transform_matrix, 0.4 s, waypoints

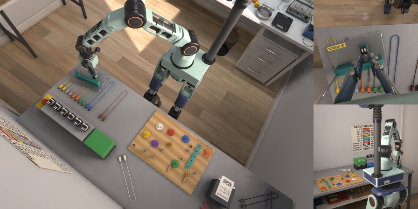R 384 -442 80, 0 0 -100, -21 98 0, 21. Base. Camera 781 187 1173, -39 -14 -91, -56 82 11
matrix: -0.978 -0.208 0.000 0.384 -0.208 0.978 0.000 -0.442 0.000 0.000 -1.000 0.080; gripper: 0.021
base: 0.000 0.000 0.000

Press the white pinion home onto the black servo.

matrix: -0.978 -0.208 0.000 0.385 -0.208 0.978 -0.001 -0.443 0.000 -0.001 -1.000 0.069; gripper: 0.011
